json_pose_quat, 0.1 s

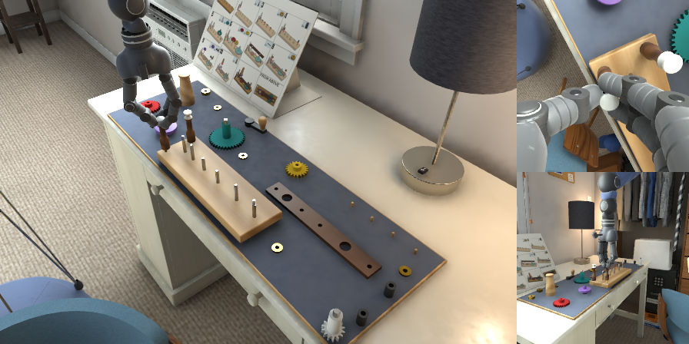R 566 -103 137, 3 -5 -100, 96 -28 4, 0, tips 0 -11 176, 15 5 176, -15 16 179. Base. Camera 402 -949 701, 33 67 -66, 89 -45 -1
{"arm": {"position": [0.566, -0.103, 0.137], "rotation": [0.029, 0.799, 0.600, -0.004], "gripper": 0.000, "thumb": [0.000, -0.011, 0.176], "index": [0.015, 0.005, 0.176], "middle": [-0.015, 0.016, 0.179]}, "base": [0.000, 0.000, 0.000]}

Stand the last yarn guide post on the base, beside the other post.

{"arm": {"position": [0.565, -0.103, 0.134], "thumb": [0.000, -0.005, 0.173], "index": [0.015, 0.003, 0.175], "middle": [-0.015, 0.009, 0.176]}}
